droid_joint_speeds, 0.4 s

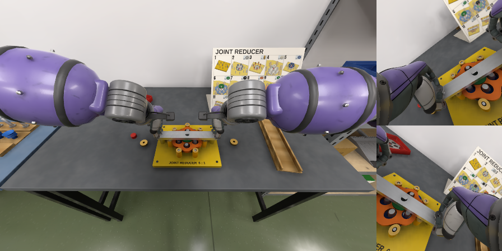R joints 123 45 -99 126 51 -80 88, 490 -97 79, -1 0 -100, 100 0 -1, 9, tips 17 29 107, 18 62 108, 6 45 63, -10 43 55. L joints 139 42 -117 127 54 -69 94, 490 104 80, 0 0 -100, -100 0 0, 9, tips 17 -29 107, 18 -63 108, 6 -44 67, -10 -41 60. Torso joints 386. Base. Head 0 45. Camera 182 0 417, 71 0 -71, 0 -100 0

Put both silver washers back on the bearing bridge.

[0.00, -0.01, 0.00, 0.00, 0.00, -0.01, 0.01, 1.00, 0.000, 0.000, 0.000, 0.000, 0.000, 0.000, 0.000, 0.000, 0.000, 0.000, 0.000, 0.000, -0.02, -0.01, 0.00, 0.00, -0.02, 0.00, 0.01, 0.94, 0.000, 0.000, 0.000, 0.000, 0.000, 0.000, 0.000, 0.000, 0.000, 0.000, 0.000, 0.000, 0.000, 0.000, 0.000, 0.000, 0.00, 0.00]
